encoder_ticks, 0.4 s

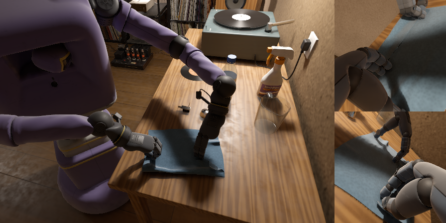R joints 78 -9 -97 65 -136 37 -143, 520 204 15, 10 14 -99, 56 81 17, 0, tips 17 37 103, 26 48 106, 7 48 106. L joints 47 50 -33 74 88 -66 -54, 570 382 14, 2 -3 -100, -58 82 -3, 83, tips 17 11 104, 26 -92 107, 7 -92 107. Torso joints 255. Camera 883 89 566, -65 33 -69, 48 87 -4
2939,1945,949,2784,506,2466,426,0,17,37,103,26,48,106,7,48,106,2580,2623,1669,2889,3052,1301,1430,83,17,11,104,26,-92,107,7,-92,107,255

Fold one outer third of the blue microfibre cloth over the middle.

2934,1977,948,2837,476,2483,455,1,17,31,105,26,48,106,7,48,106,2574,2619,1671,2883,3057,1307,1420,73,18,6,106,26,-93,106,7,-92,106,255
